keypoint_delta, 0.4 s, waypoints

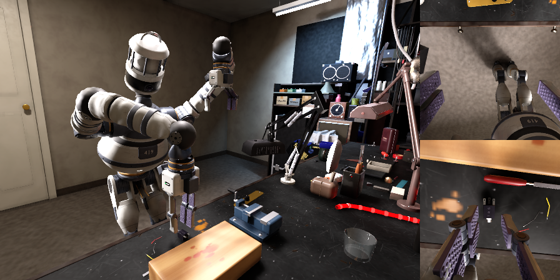R -71 328 496, -3 100 2, -66 0 -75, 32. L 41 65 829, 0 100 0, -75 0 -67, 120. Camera 374, 0 22 98, 100 -2 0

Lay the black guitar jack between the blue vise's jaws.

R505515500 L500500500
